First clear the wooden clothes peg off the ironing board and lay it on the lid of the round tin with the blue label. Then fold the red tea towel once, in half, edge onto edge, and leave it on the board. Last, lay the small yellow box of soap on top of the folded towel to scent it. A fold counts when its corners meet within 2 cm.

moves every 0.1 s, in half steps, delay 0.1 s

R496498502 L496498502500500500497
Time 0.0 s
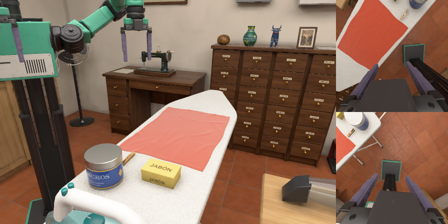C523 R382528416500600500407500463080e308479408 L474534465500600500407500463080e442486532

L496506491500504500500
L496516474500510500490
R498500501 L495530450500518500500
L493544431499526498493
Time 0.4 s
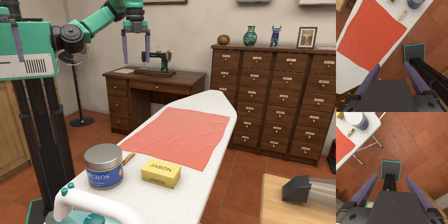C523 R382528416500600500407500463080e309479408 L473538460500600500405500470070e447488528

L491552421499530498500
L491554415500530500494
L492552417498530501500e550546432
L493548425497528499500e529516438
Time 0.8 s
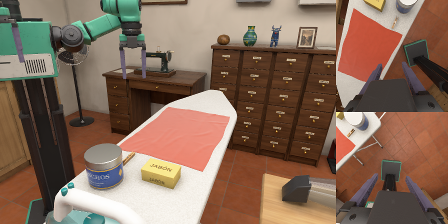C523 R382528416500600500407500463080e309479408 L472551440499600501400499494057e458497515

L493546430497528499493e511480437
L492548423497530499500
L491550415496530500493
L489554411496532500500
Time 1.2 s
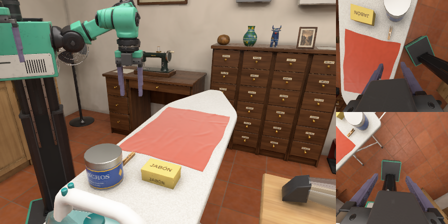C523 R382528416500600500407500463080e308479408 L471562424500600501401499516043e459490498

L492554412496532500494
L492550417496530500500
L491542430497526499500
L492530449497520499500
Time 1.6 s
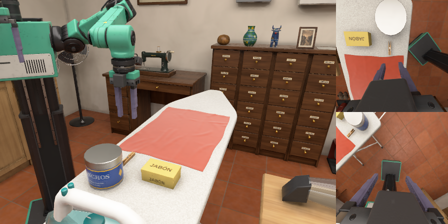C523 R382528416500600500407500463080e309479408 L470573408500600502406499535037e457490479

L493518468496514500500
L497506486
L497500497497502499497
L498498501499500498497
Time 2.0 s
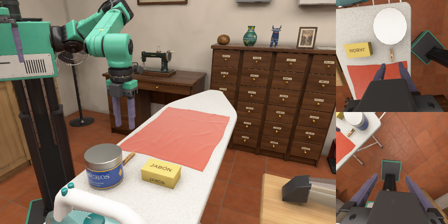C523 R382528416500600500407500463080e308479408 L470575405500600500408500540037e456491474

L498498501499500498497
hold
hold
hold
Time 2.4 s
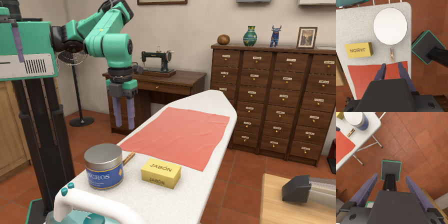C523 R382528416500600500407500463080e308479408 L470575404500600500408500540034e456491474

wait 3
L494496502
hold
hold
L496516502
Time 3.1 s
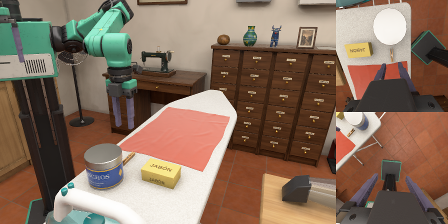C523 R382528416500600500407500463080e309479408 L469574405500600500408500540034e456491475

L496538502
L496562502
L498578501
L499578503
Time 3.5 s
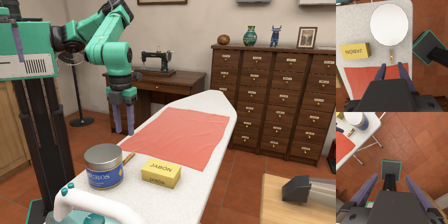C523 R382528416500600500407500463080e309479408 L469585404500600500408500540034e457495471

L499568503
L496556502
L496546502
L496534502
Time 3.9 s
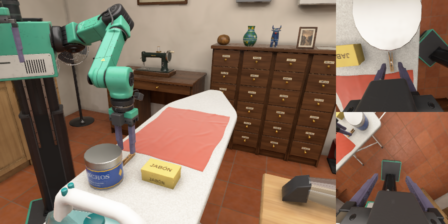C523 R382528416500600500407500463080e308479408 L469599405500600501408500540034e457501467

L496524502
L498512501
L499502503
hold
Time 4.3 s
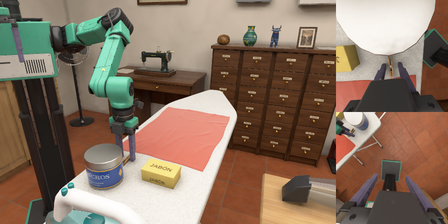C523 R382528416500600500407500463080e308479408 L469604404500600500408500540034e457503466

L497498503500500500466
L498498501
hold
hold
